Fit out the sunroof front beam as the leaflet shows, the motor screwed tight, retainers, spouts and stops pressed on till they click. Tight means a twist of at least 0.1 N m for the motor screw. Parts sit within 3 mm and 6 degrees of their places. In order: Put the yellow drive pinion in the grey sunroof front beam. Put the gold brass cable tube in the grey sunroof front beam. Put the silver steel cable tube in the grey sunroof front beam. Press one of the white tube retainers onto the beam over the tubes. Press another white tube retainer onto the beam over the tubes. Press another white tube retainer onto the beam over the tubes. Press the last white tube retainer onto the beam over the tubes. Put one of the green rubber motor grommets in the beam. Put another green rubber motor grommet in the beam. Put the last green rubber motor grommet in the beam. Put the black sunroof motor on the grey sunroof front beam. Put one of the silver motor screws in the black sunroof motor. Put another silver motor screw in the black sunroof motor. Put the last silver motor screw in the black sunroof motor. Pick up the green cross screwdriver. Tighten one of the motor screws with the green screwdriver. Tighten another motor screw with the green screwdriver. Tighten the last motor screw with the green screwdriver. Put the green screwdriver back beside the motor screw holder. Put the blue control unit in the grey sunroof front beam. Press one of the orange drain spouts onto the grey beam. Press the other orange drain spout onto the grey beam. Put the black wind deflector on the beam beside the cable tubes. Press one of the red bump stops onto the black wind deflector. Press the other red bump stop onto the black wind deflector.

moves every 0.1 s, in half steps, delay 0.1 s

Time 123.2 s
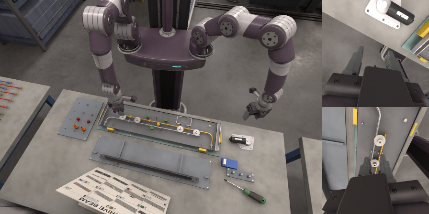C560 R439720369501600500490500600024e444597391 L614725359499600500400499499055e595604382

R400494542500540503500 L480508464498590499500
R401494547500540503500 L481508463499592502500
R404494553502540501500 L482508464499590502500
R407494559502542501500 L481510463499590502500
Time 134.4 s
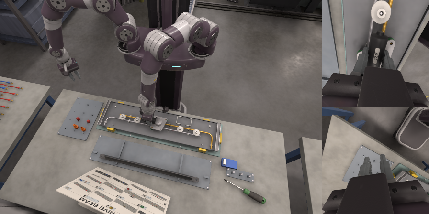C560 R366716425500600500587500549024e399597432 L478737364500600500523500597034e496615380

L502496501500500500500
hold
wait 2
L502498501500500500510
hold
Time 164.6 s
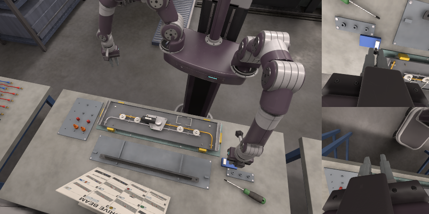C560 R421716452500600500598500518024e455597448 L576723303501600499403501523010e584605334

L417498562
L416500564
L416500564
L417500562
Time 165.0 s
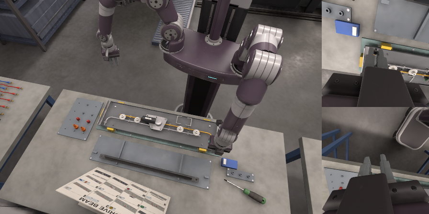C560 R421716452500600500598500518024e455597448 L557723316501600500403501523010e570602340

L414498563
L414498563
L417500562
L417500562
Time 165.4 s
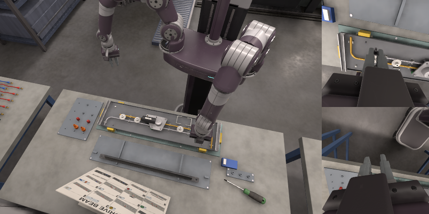C560 R421716452500600500598500518024e455597448 L538722329501600500403501523010e556601349

L416500564
L417500562
L415500561
L414500563
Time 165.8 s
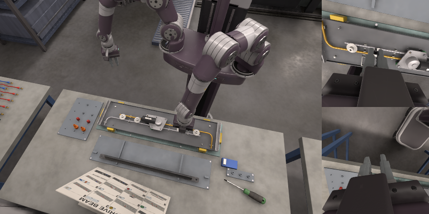C560 R421716452500600500598500518024e455597448 L519723343501600500403501523010e544602359

L416498564
L416498564
L415500561
L415500561500502503500
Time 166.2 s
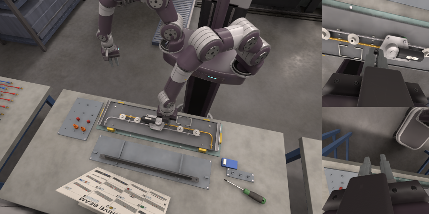C560 R421716452500600500598500518024e455597448 L500722356501600500403501523010e534606370

L417500562
L415502561
L421510558
L439528547499500502500
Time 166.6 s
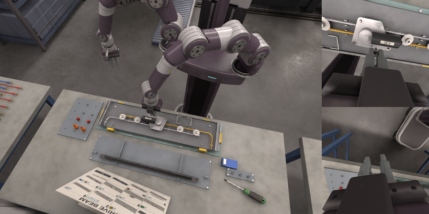C560 R421716452500600500598500518024e455597448 L481723369501600500403501524010e526612380

L461544531
L482544514
L495534506
L500518503
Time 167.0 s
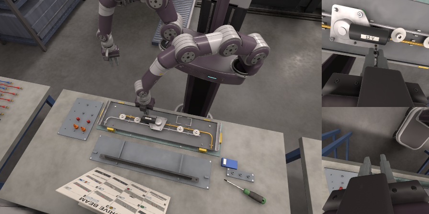C560 R421716452500600500598500518024e455597448 L473732375501600500403501523010e520624384

hold
hold
hold
L504500501
L506502502
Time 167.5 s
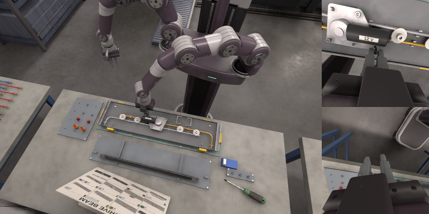C560 R421716452500600500598500518024e455597448 L473733375500600500403500523010e520626384

L505504504
L503508502
L502510501
L503506500502500501500
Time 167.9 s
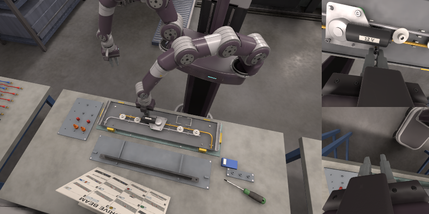C560 R421716452500600500598500518024e455597448 L474735375500600500403501523010e520627385

L503504500
hold
L504500501
hold
